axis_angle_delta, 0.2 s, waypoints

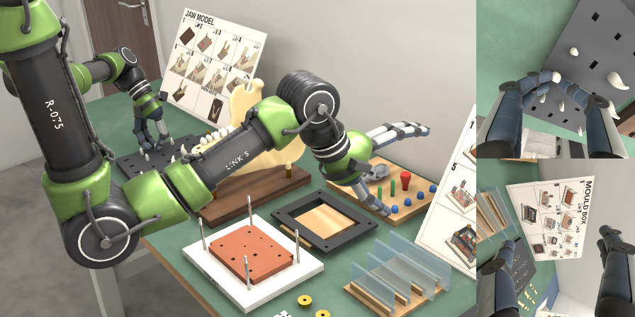R 586 -334 261, 86 -18 -48, 49 -1 87, 126, tips 0 -75 146, 12 74 147, -12 74 147. L 497 447 38, 0 0 -100, 35 -94 0, 10, tips 0 11 145, 12 -13 145, -12 -17 146. Base. Camera -93 -938 809, 45 74 -49, 82 -57 -10

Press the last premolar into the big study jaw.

right position: 0.0 0.0 0.0; thumb: 0.0 0.0 0.0; index: 0.0 0.0 0.0; middle: 0.0 0.0 0.0
left position: 0.1 0.1 0.7; gripper: 0.0; thumb: 0.0 -0.5 -0.2; index: 0.0 0.7 -0.2; middle: 0.0 0.0 0.0
base: 0.0 0.0 0.0
